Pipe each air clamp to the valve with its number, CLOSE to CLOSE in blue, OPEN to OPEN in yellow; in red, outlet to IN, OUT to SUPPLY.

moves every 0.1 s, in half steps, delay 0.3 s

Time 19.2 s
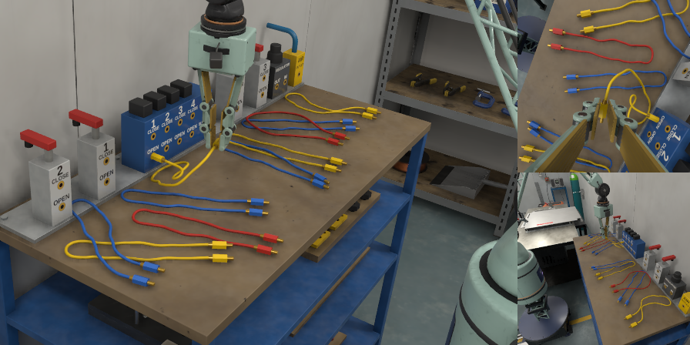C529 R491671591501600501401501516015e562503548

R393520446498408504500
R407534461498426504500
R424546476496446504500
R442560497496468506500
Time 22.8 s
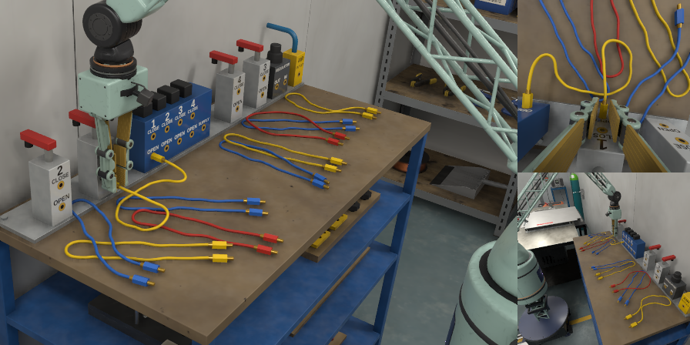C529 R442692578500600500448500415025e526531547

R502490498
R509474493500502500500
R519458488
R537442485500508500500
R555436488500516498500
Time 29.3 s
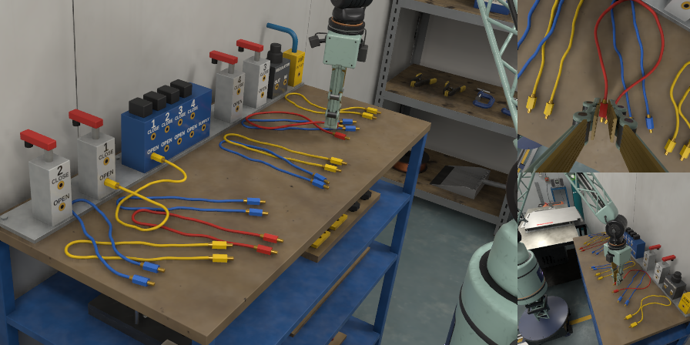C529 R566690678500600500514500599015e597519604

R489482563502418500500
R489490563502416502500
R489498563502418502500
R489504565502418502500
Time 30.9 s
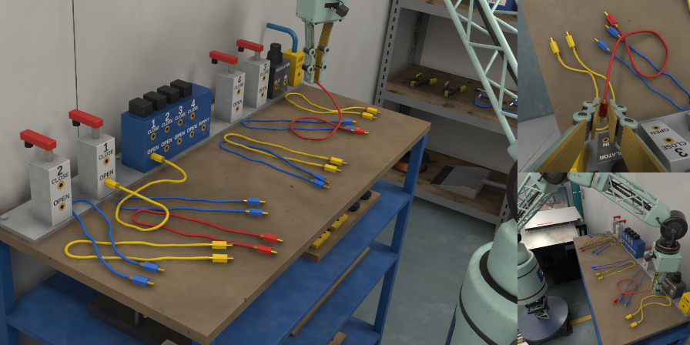C529 R555683730500600498424499435015e592550631

R481528512
R491516507504498502500
hold
R500502500
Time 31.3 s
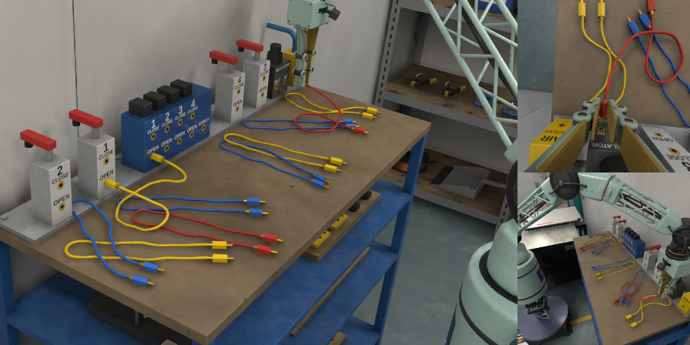C529 R549690738501600498446499416015e588563637

hold
hold
hold
hold
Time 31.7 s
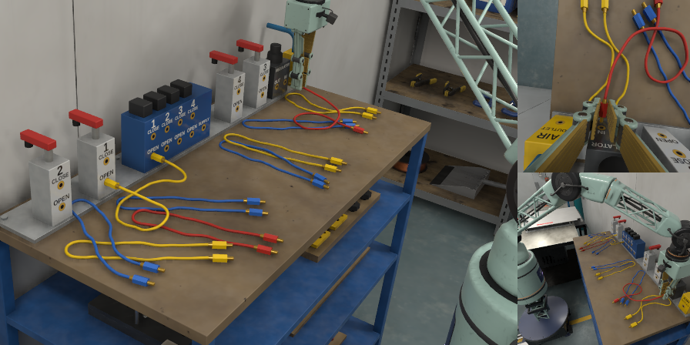C529 R548692739500600500447500415015e587563637

hold
R492498503
R487498507
R483498509
R485500509
R483500509500498500500
R481500512
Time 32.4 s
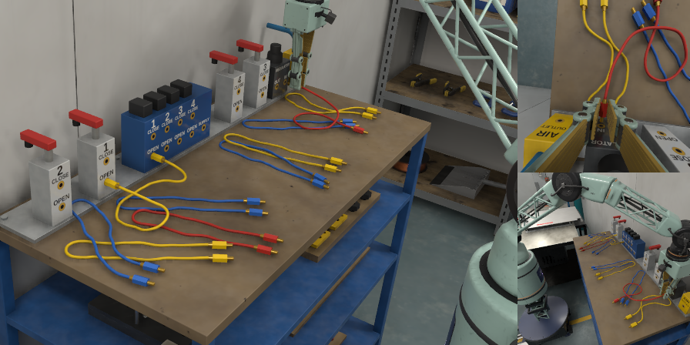C529 R546692740500600500447500415015e587564638

R475500516
R475500516
R477500514
hold
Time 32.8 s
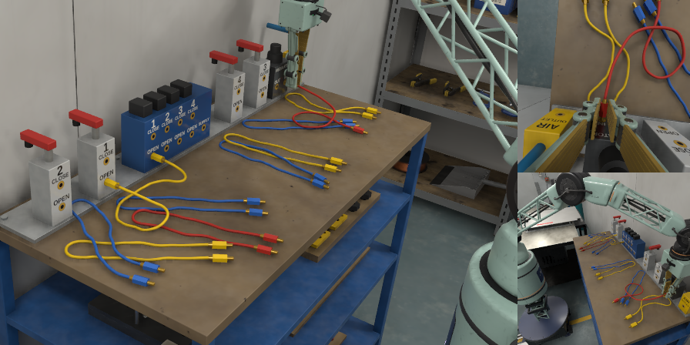C529 R543692741501600499448500415015e585568639

hold
hold
hold
R494500504
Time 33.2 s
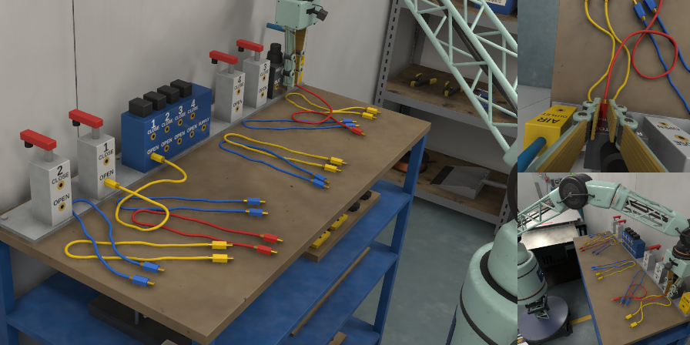C529 R542692742502600498448499415015e583572640

R502500498
R502500498
R500500498
hold
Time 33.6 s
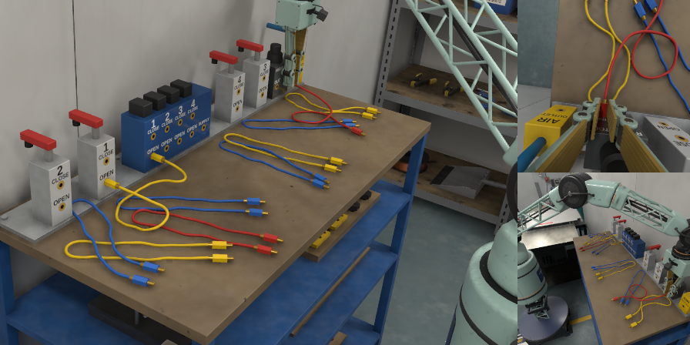C529 R542692742501600499448500415015e583571640

hold
R500500498500500500510
R500500498500500500509
hold
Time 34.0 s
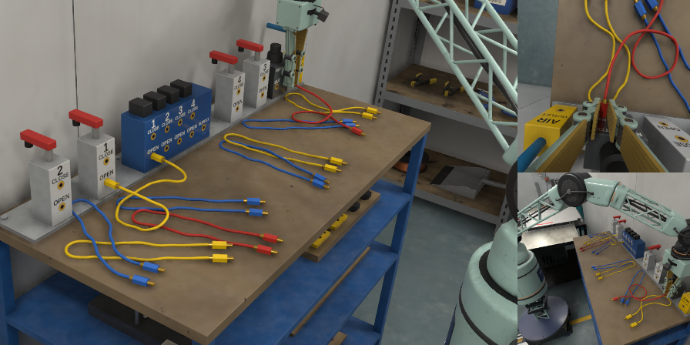C529 R542692742500600500448500415015e584569639

hold
R502496498
R502488498
R509472493500502500500
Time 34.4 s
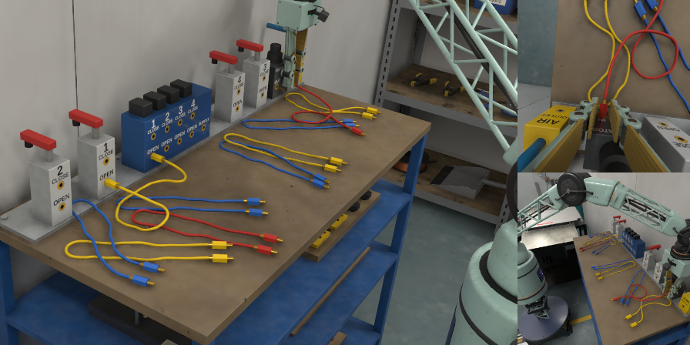C529 R542692742500600500448500415025e584569639

R521454488500506500500
R536438475500518500500
R549432464500532500500
R552446454498552500525
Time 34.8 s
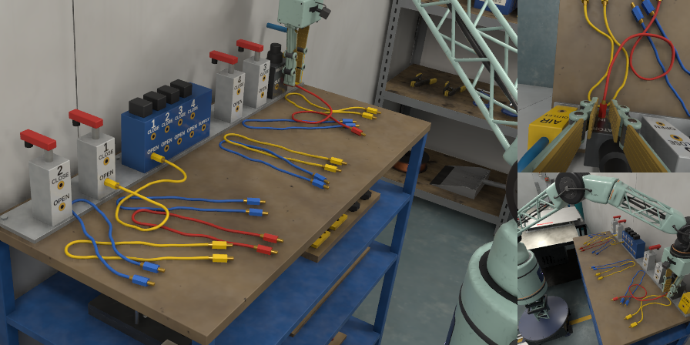C529 R544689741500600500447500415025e585566638

R552462448498572500500
R544484448496584500500
R536496451496586498500
R531502455496584498500
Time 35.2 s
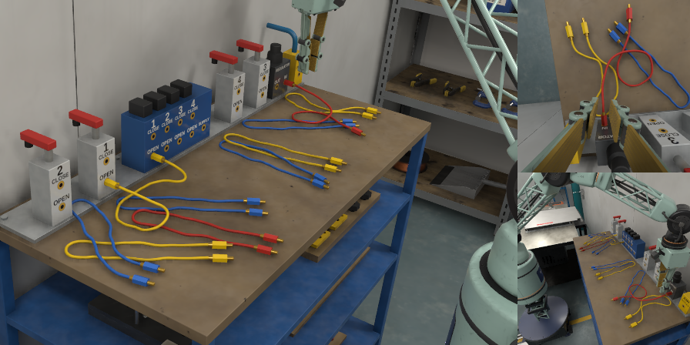C529 R554676733499600501424500435030e591550631

R529504456496584498500
R531502455498584498500
R531506455498584498500
R529502456498584500500
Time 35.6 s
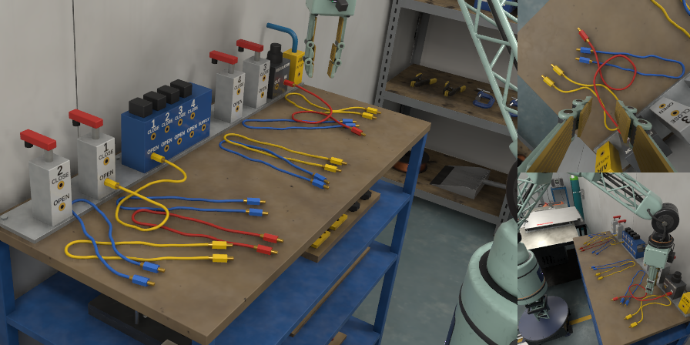C529 R561675723499600501400499491050e597539624

R529504456498584500500
R529502456498584500500
R528504454496584498500
R531504455496584498500
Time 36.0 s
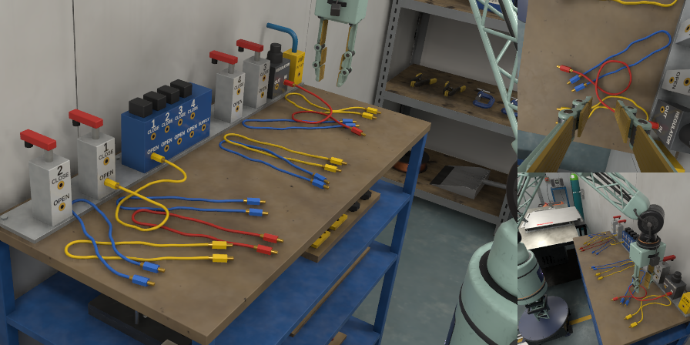C529 R568676714499600501414499551050e600531618

R529506456498582500500
R529506456498582500500
R531514455498584500500
R529528458498584498500
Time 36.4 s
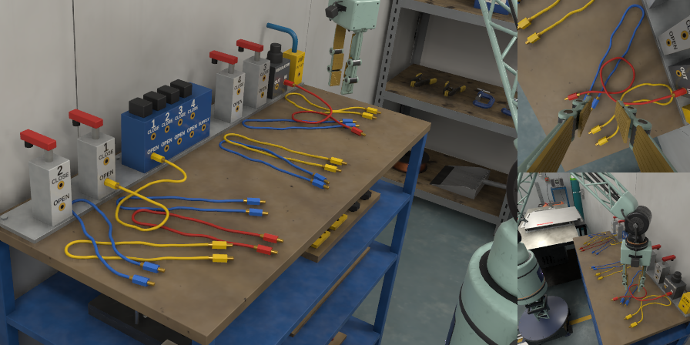C529 R574678705500600501460499592050e604525613

R529538458498584498500
R527546460498582500500
R523546466498568500500
R514536477498546500500
